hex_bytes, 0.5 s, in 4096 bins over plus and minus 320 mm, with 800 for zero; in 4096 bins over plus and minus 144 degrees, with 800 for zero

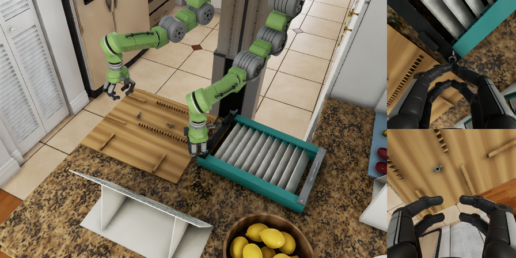R -288 940 1101, 0 100 0, -78 0 -63, 27, tips 18 -21 130, 18 22 131, -18 22 131, -18 -21 131. L 40 969 814, 0 100 0, 23 0 -97, 0, tips 18 7 146, 18 -6 146, -18 -5 145, -18 5 145. Base. Camera 1053, 2 72 69, 100 -3 0

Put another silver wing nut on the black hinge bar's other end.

800800800800800800C9F8008008008008008008008008008008008008067E27FD7FE8008B0FFF800800800800800800800800800800800800800800800
